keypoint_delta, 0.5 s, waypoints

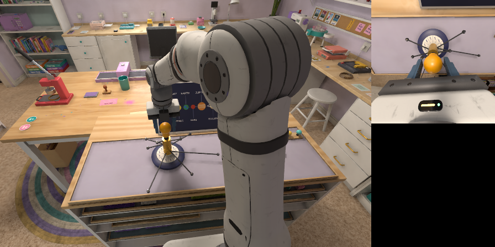R -79 477 492, 0 100 0, 98 0 18, 55. Base. Camera 658, 0 67 74, 100 0 0

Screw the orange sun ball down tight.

R500502499500501501500501500 B500500500
